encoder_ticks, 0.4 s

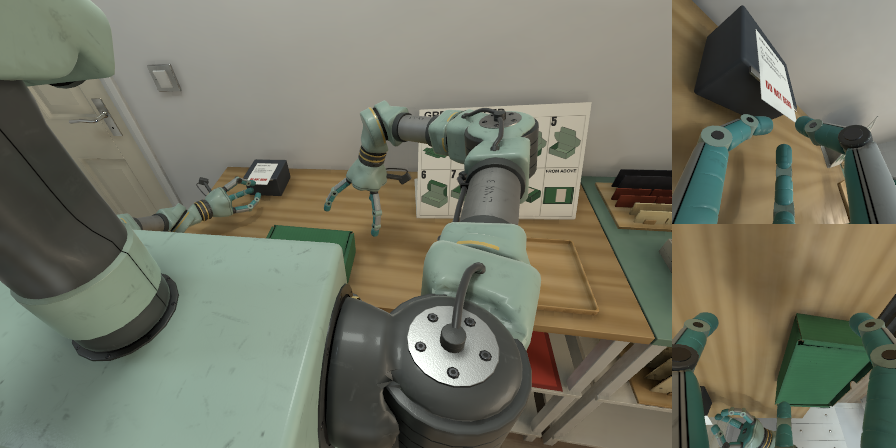R joints 88 19 -102 71 -99 82 46, 572 -52 926, -8 24 -97, -93 34 16, 141, tips 0 -79 147, 68 39 147, -68 39 146. L joints 56 42 -91 49 -135 -41 51, 704 308 872, 81 -56 -17, 14 -9 99, 28, tips 0 22 147, 19 -11 146, -19 -11 147. Torso joints 412. Base. Camera -69 -185 1506, 70 21 -69, 19 -98 -11
3046,2263,891,2856,924,2982,2572,141,0,-79,147,68,39,147,-68,39,146,2683,2531,1016,2606,515,1585,2632,28,0,22,147,19,-11,146,-19,-11,147,412,0,0,2048

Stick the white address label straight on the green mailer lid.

3046,2264,891,2858,924,2982,2574,141,0,-79,146,68,39,146,-68,40,146,2713,2436,974,2408,502,1486,2758,28,0,22,147,19,-11,147,-20,-11,147,412,0,0,2048
